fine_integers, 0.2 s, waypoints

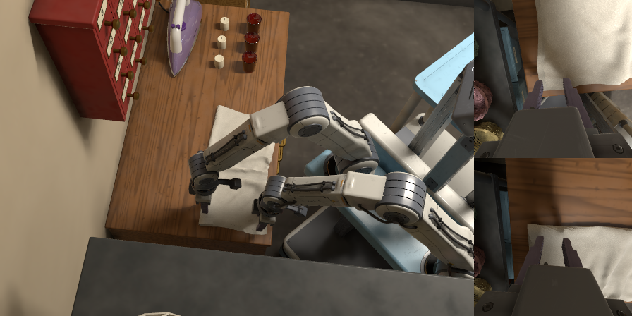R 642 -368 54, 0 -1 -100, -71 -71 1, 30. L 553 -234 46, 6 -10 -99, -71 -71 2, 32. Camera 926 70 1440, -29 -32 -90, -78 63 2
64223,-36837,5372,28942,-12031,54,2993,55335,-23417,4559,28402,-11715,1480,3188

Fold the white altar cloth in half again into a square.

65502,-35596,4897,28969,-12029,85,2993,55381,-23451,4292,28516,-11782,1522,3188
